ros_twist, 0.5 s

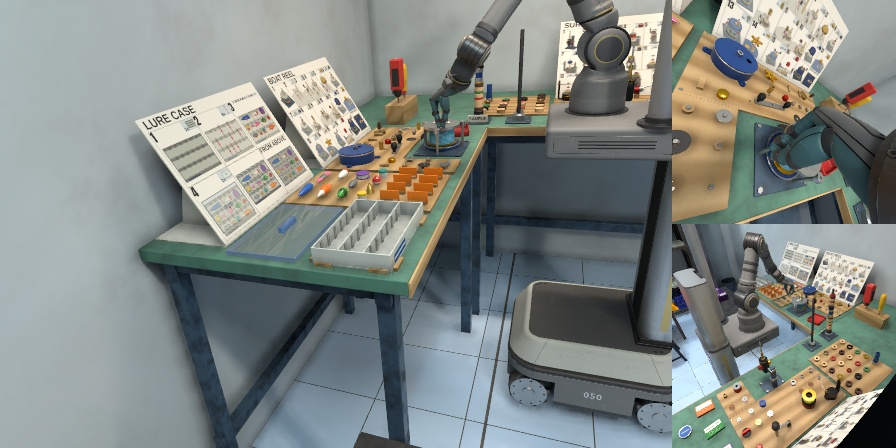R 441 145 900, 0 0 -100, 80 -60 0, 0, tips 12 32 104, 19 40 105, 5 46 106. Base. Camera 167 1428 1223, 40 -82 -42, -91 -39 -11

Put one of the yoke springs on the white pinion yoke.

twist: {linear: {x: 0.053, y: -0.129, z: -0.005}, angular: {x: 0.00, y: 0.01, z: -0.45}}
gripper: {position: 0.000}
thumb: {thumb_x: 0.000, thumb_y: 0.000, thumb_z: 0.000}
index: {index_x: 0.001, index_y: 0.004, index_z: 0.002}
middle: {middle_x: 0.000, middle_y: 0.000, middle_z: 0.000}
cmd_vel: {linear: {x: 0.000, y: 0.000}, angular: {z: 0.000}}
